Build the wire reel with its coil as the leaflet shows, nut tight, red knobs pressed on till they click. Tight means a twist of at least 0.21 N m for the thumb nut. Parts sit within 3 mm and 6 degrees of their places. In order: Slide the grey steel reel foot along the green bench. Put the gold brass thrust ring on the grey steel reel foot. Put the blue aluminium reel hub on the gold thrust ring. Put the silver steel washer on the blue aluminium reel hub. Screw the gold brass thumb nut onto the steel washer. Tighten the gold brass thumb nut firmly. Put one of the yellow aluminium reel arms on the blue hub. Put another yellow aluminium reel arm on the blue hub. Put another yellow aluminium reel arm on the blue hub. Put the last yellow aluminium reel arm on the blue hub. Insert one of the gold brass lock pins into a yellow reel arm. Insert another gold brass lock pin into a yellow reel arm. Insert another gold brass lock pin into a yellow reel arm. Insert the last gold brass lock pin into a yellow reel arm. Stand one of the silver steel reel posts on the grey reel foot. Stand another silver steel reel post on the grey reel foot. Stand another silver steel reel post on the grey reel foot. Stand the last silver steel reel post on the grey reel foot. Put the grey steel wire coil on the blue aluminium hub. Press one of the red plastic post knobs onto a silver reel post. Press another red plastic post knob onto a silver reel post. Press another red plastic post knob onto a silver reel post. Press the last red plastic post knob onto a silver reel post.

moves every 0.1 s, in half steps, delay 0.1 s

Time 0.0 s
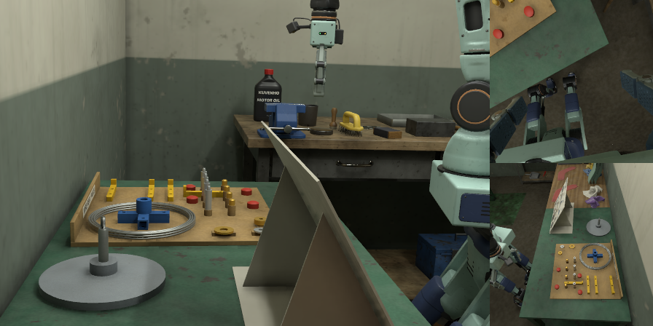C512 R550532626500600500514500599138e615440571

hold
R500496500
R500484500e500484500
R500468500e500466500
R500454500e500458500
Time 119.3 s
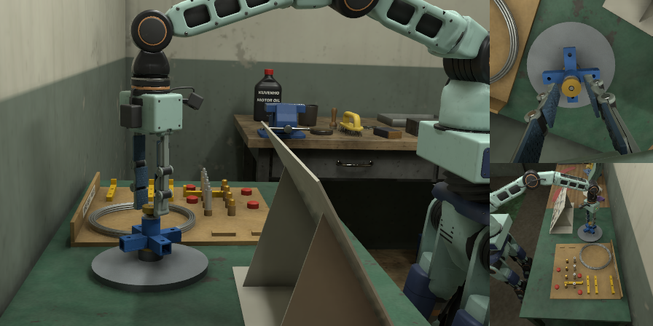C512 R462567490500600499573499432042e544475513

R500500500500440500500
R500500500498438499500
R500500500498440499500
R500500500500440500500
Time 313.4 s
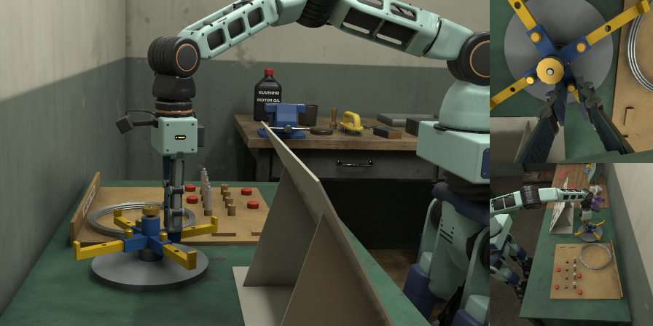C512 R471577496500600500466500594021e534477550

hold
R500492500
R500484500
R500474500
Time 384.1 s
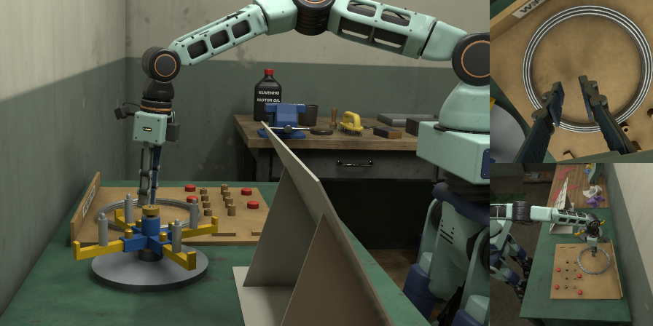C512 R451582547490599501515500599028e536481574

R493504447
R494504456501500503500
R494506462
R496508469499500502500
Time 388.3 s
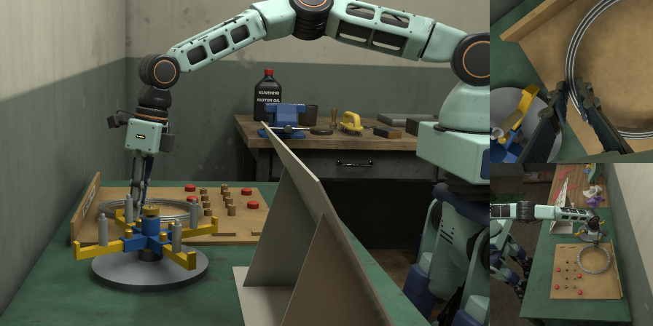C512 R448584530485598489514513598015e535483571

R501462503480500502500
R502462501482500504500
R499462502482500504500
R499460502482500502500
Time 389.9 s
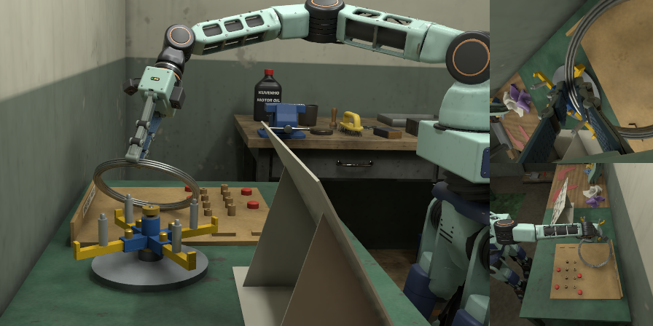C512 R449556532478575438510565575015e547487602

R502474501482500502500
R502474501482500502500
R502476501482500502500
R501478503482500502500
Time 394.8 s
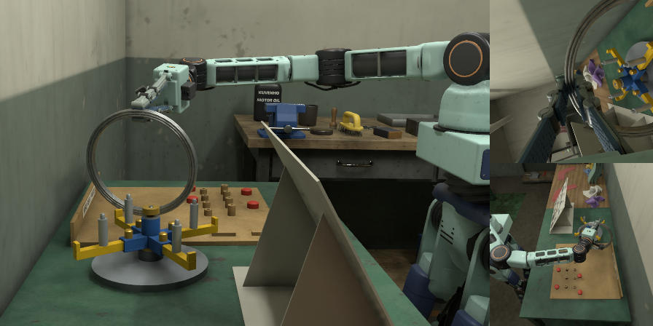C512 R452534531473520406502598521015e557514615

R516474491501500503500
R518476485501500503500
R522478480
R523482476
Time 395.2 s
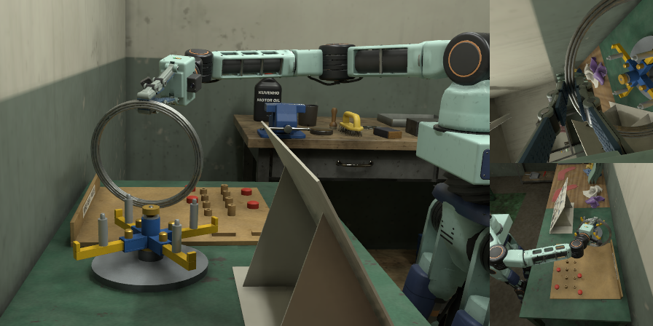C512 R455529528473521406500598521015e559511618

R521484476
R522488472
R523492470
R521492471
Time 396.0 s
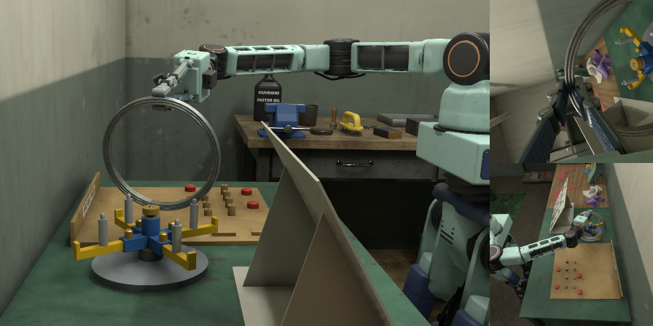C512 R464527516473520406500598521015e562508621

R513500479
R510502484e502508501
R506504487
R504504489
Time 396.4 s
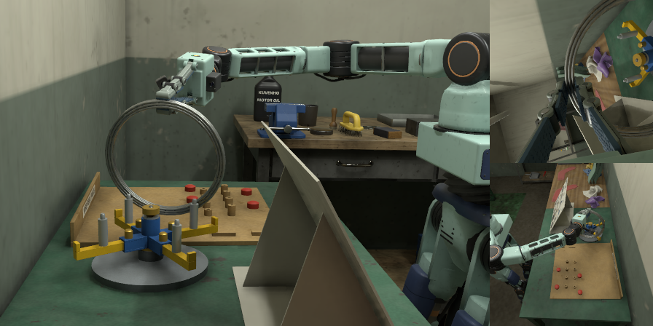C512 R466528512473520406499598521015e562509621

R503504491
R503502492
R503500497
R503498499
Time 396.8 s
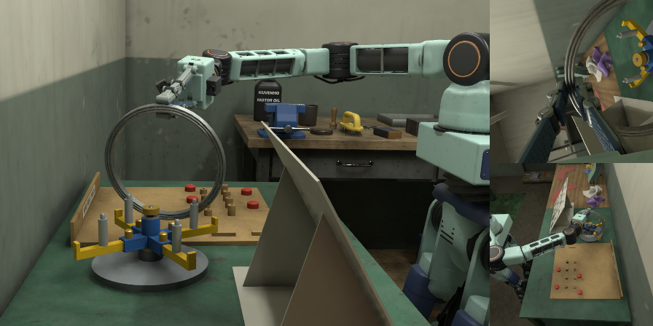C512 R466529510474520406499598521015e561510620

hold
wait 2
R501498498500502500500
R501502496
R502504494502500501500
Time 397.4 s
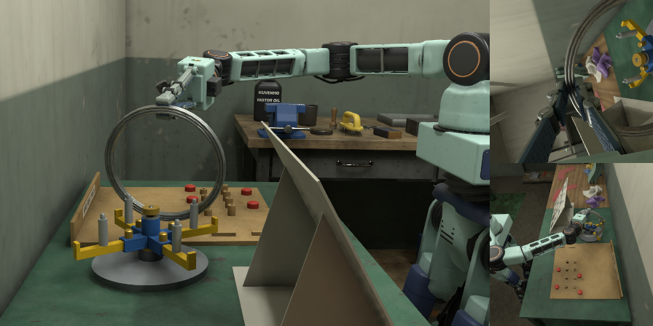C512 R466530509473520406500598521015e561510620

R500506494
R500506494
R502506494
R501502496
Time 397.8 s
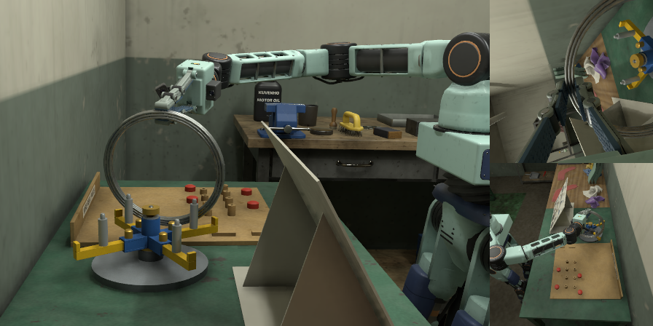C512 R466532508473521406500598522015e560510619

R501502498
R502502501
R501502503
R501500503
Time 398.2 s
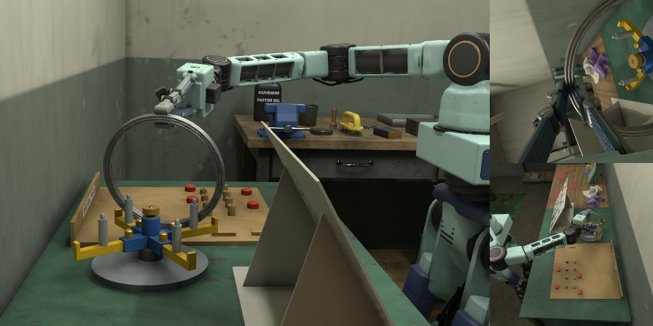C512 R466533507473521406500598522015e560511619

R502500501
R502500501
R502500501
R502500501
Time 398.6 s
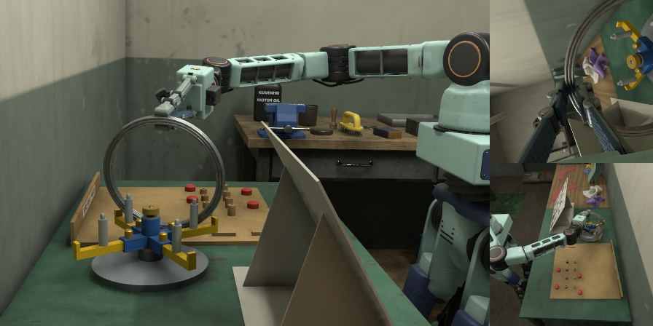C512 R466534507473521406500598522015e560512619

R502500501
hold
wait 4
R501498503
R502500501
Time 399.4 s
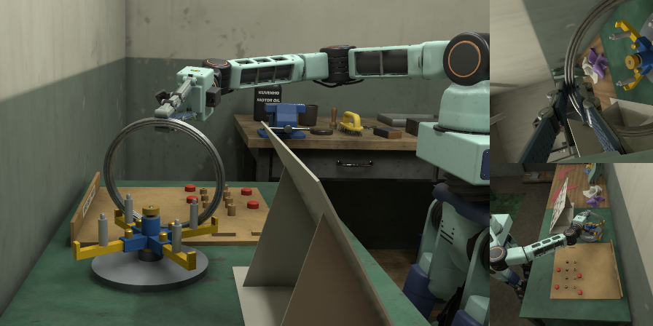C512 R466535507473521406500598522015e560512619

R502500501
R502500501
hold
R500500500498500499500
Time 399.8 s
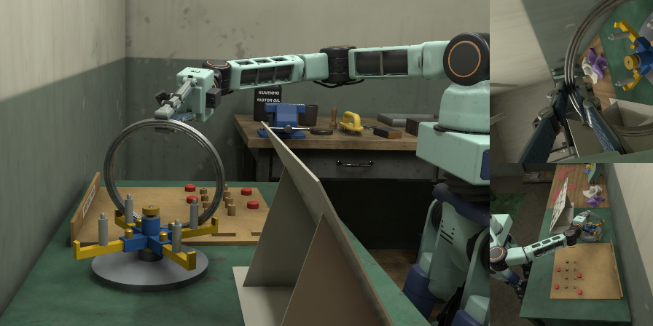C512 R466536508473521406500597522015e560513619

hold
R502500501
hold
hold
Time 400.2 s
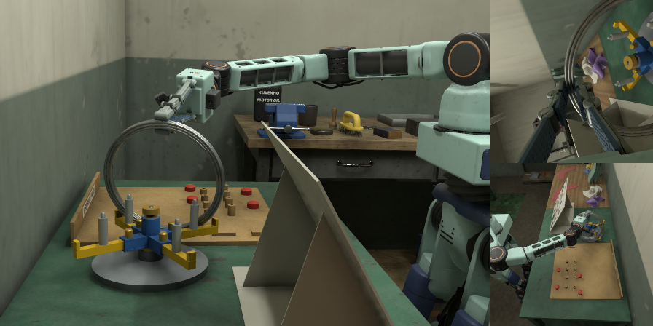C512 R466536508473521406500598522015e560513619

hold
R501496498
R499494496500500500500
R500494494502500501500
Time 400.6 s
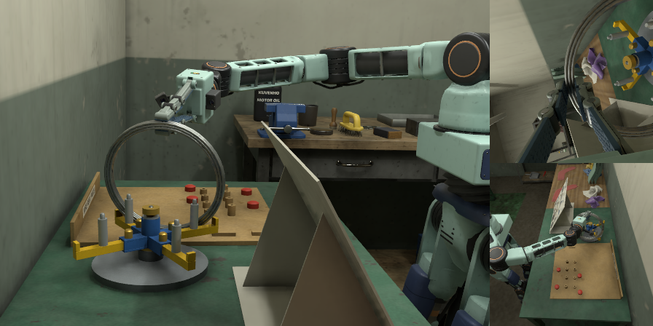C512 R466536508473521406500597522015e560513619

R501494492504500501500
R499496489506500502500
R499496489506500500500
R499498489507500498500
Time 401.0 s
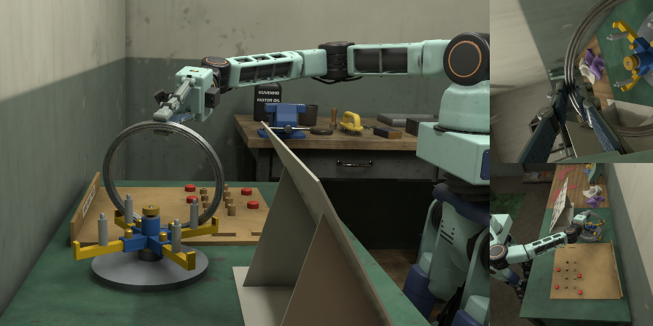C512 R465536505473525407500597526015e559510618

R499498489506500500500
R499496489506500500500
R499496491506500500500
R499496491506500500500
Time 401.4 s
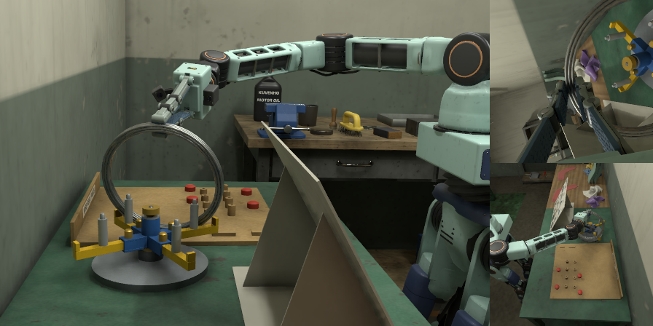C512 R465536503474530408501595531015e557505616

R499498489508500501500
R501500490509500499500
R501498490507500498500
R501498492506500500500
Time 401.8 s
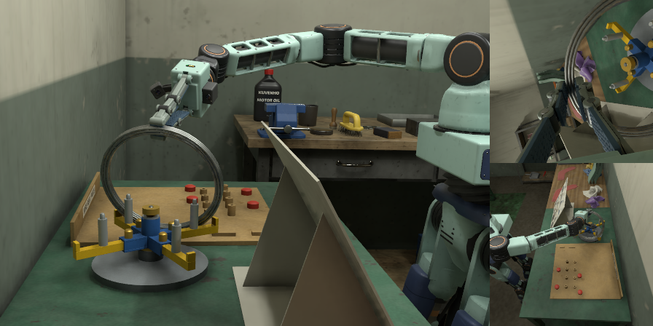C512 R465537500474535410502593536015e555500614

R499498491506500500500
R499498489507500498500
R499498489507500498500
R501500492506500500500
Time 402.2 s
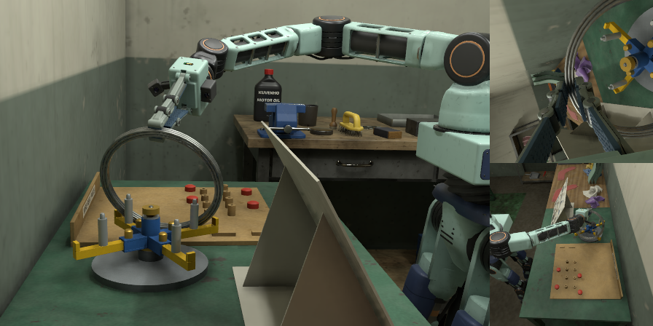C512 R464537498474540412503591541015e553495611

R499500491506500500500
R499500491508500501500
R499500489508500501500
R499500489506500500500
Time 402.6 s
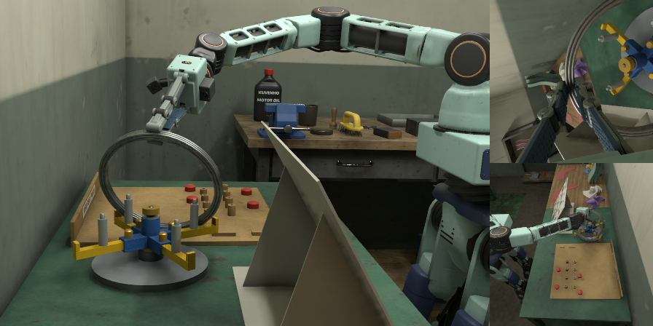C512 R464538496474545414503589545015e551491609

R499500491506500500500
R499500491506500500500
R501500492506500500500
R499500491506500500500
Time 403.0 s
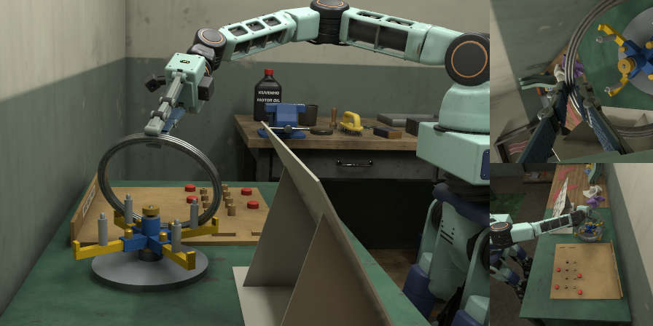C512 R464539494475549417503587550015e550487605

R499502491506500500500
R499502489506500500500
R501500490506500500500
R501500492506500500500
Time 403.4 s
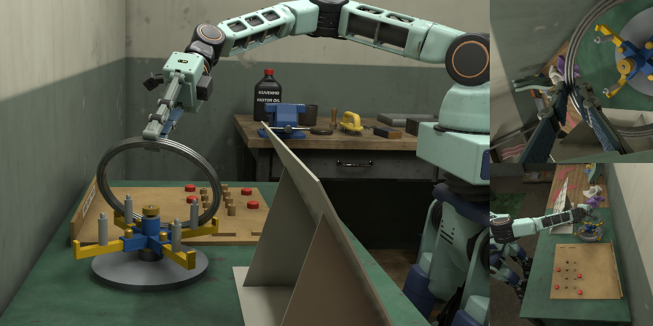C512 R463540492475553419504584554015e548483602

R501502492506500500500
R499502489507500498500
R499502489507500498500e491488482
R501502492506500500500
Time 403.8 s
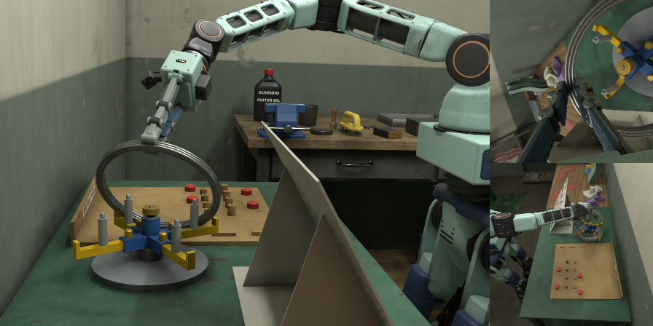C512 R463541489476558422505581558015e547479598

R501502492506500500500
R499502491507500498500
R499502491507500498500
R501502492506500500500
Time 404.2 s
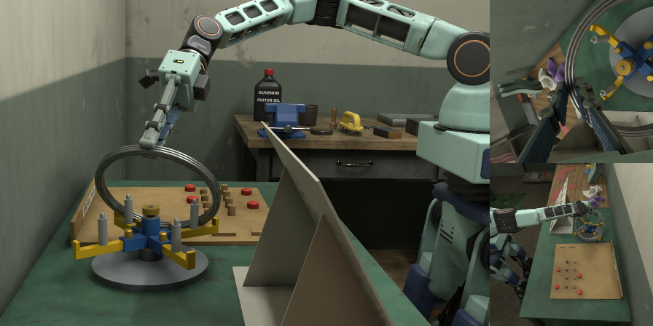C512 R463542487476562425506578563015e545476594

R501504492506500500500
R499504491506500500500
R499502491507500498500
R499502491506500500500
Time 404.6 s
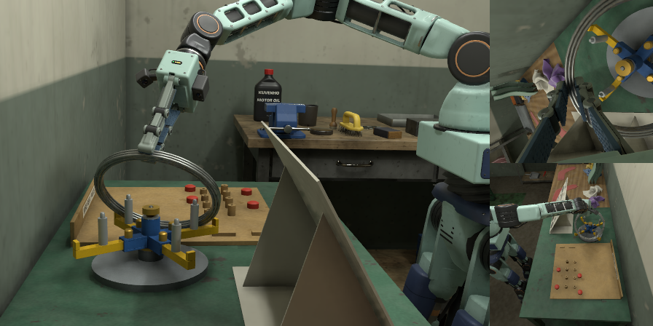C512 R463544485477566428506574567015e544473590

R501504492506500500500
R501504492506500500500
R501504492506500500500
R499502491506500500500
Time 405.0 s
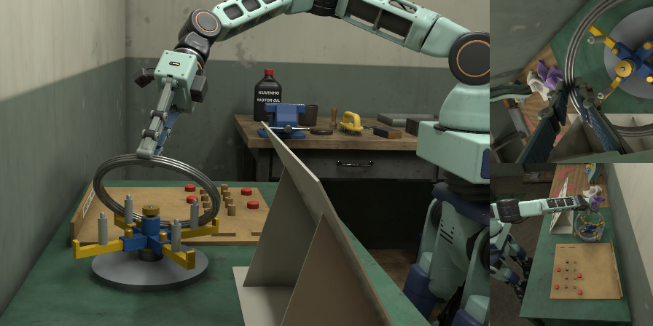C512 R462545483477570432507571570015e543471585

R499502491507500498500
R498504493507500498500
R501504492506500500500
R500504494506500500500
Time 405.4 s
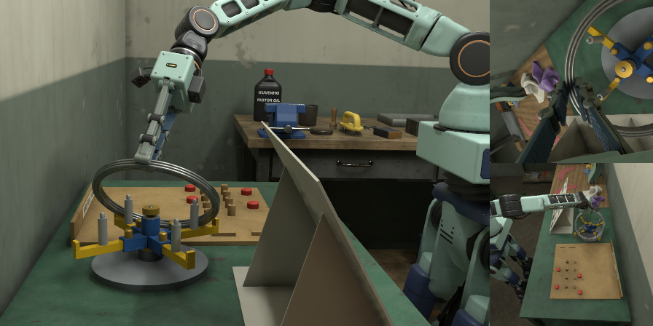C512 R462547481478573436507567574015e542469580

R500504494506500500500
R498504493507500498500
R499504491508500501500
R501504492508500501500
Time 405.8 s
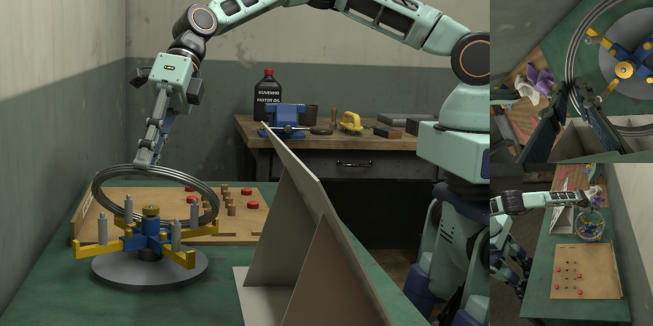C512 R462549479478577440508563577015e541467576

R500504494506500500500
R498504493507500498500
R499506491507500498500
R501504492506500500500
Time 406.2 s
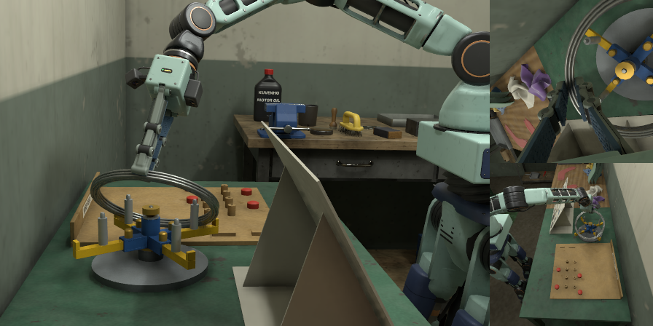C512 R461550478479579443508559580015e541466571

R500504494506500500500
R500504494506500500500
R501506492506500500500
R501504492506500500500
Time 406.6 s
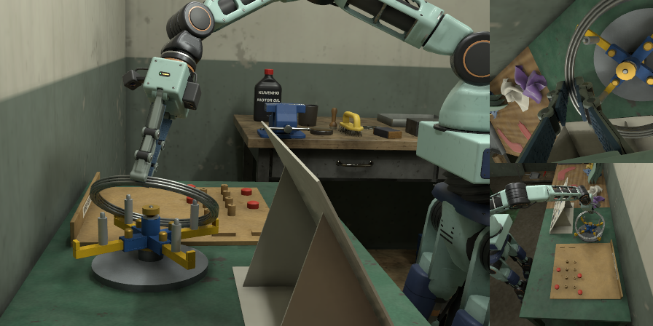C512 R461552476479583448509555583015e540465566

R500504494506500500500
R500504494506500500500
R500504494506500500500
R500504494506500500500
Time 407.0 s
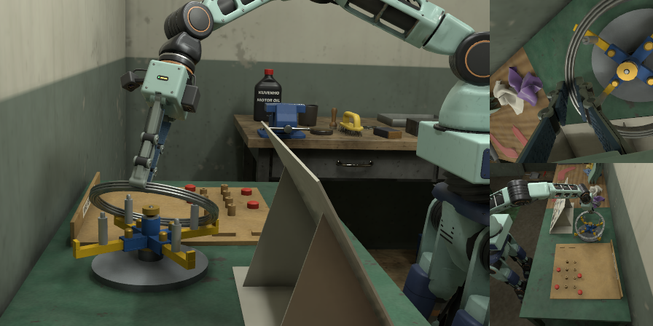C512 R461554474480585452509550586015e540465562

R499502496506500500500
R499500497
R500498500
hold
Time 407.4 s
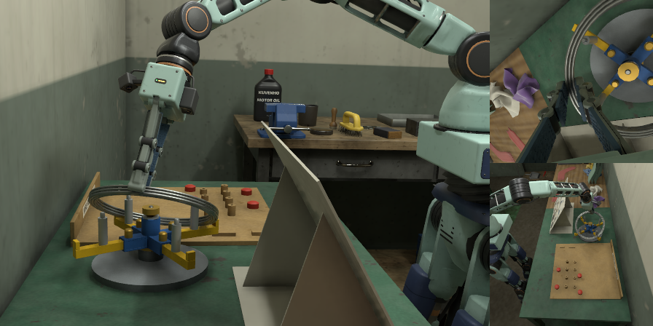C512 R461555473480587455509548587015e539465558

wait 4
R500498500
hold
hold
hold
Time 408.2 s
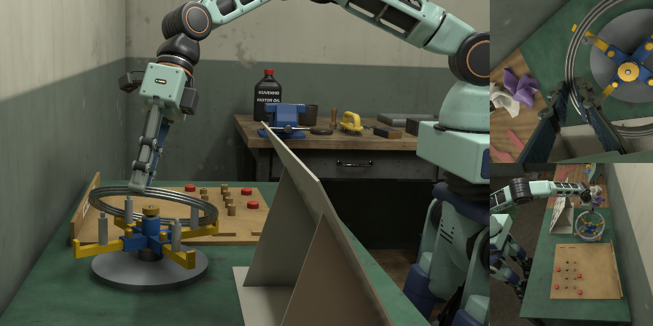C512 R461555473480587455509547588015e539465558

R498498499500500500500
R495500496
R496502492503500499500
R499504491504500499500
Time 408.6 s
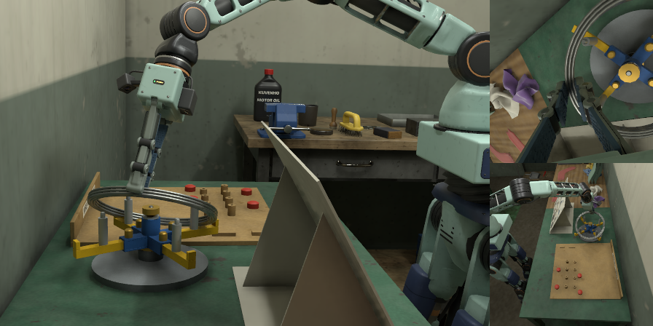C512 R460556473480587456510547588015e539466557

R499504491506500500500
R499504491
R498506495504500499500
R499506496506500500500
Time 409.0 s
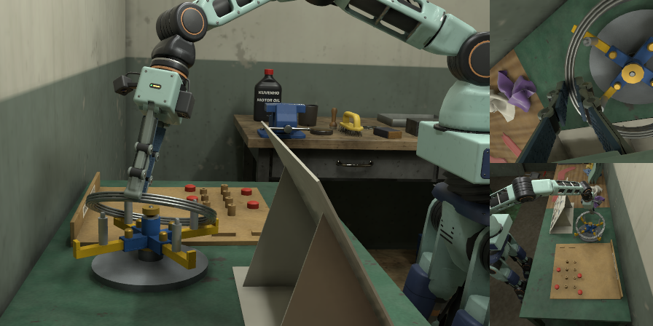C512 R460557471481589459510543590015e538467553

R500508494506500500500
R500508494506498500500
R499506496506498500500
R499506496506500500500
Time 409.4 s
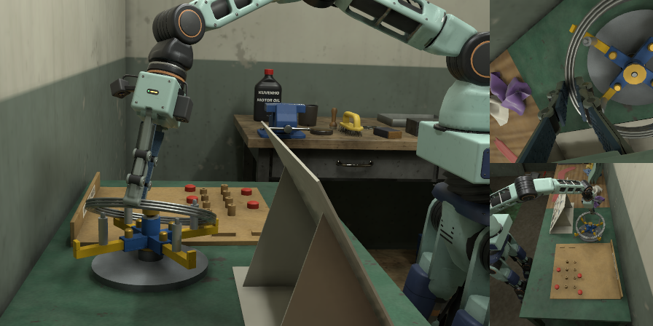C512 R460560470482592464510538592015e538468548

R498506495504500499500
R500506494506500500500
R500506494506500500500
R500506494506500500500
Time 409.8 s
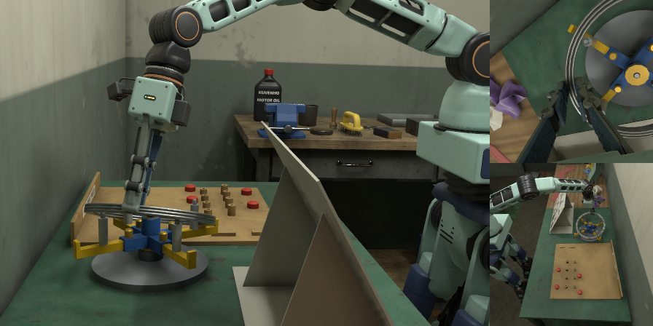C512 R459562469482593469511533594015e537470544

R500506494506500500500
R500506494506500500500
R500506494504500499500
R500506494504500499500
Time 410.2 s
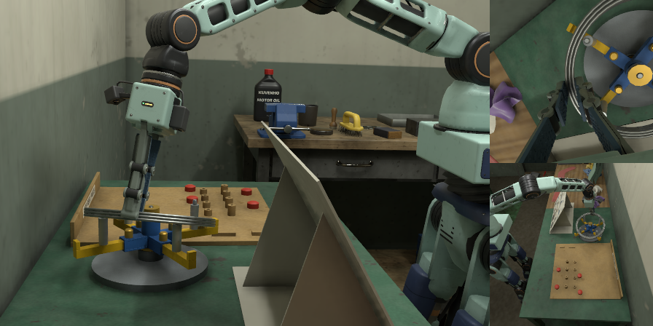C512 R459564467483595473511529595015e537471539

R500508494506500500500
R502510494506500500500
R499510497506500500500
R499508497506500500500
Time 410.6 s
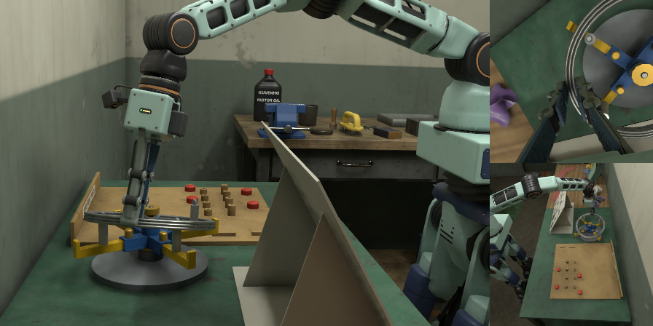C512 R459566466484596478511524596015e537474535

R499508497506500500500
R501508498506498500500
R501510498506498500500
R498510499504500499500
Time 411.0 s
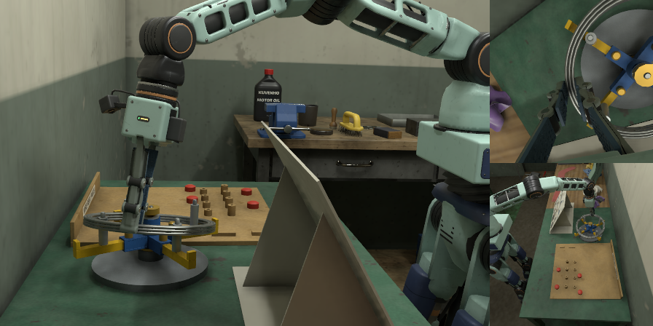C512 R459568466484597483511519598015e537477531

R499508497504500499500
R500508500506500500500
R501510498506500500500
R501510498506500500500
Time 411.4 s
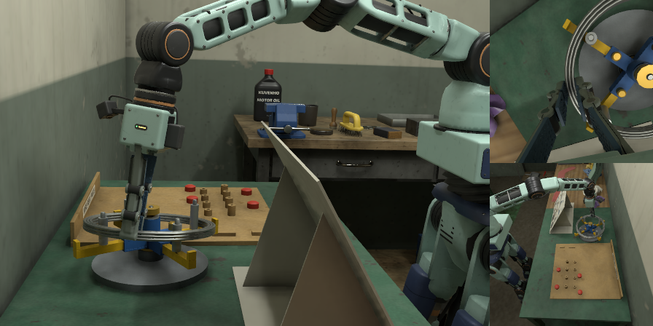C512 R459571465485598488511514598015e537480527

R501508498504500499500
R501508498504500499500
R501506498504500499500
R500504500
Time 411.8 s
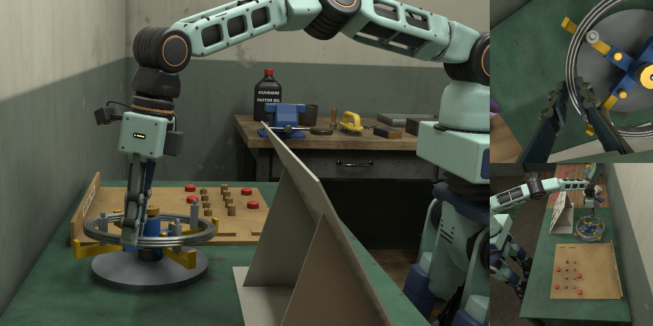C512 R459573465486599492511510599015e537484523

R500500500
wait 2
R500498500500500500500
R501502498502500501500
R501504498504500499500
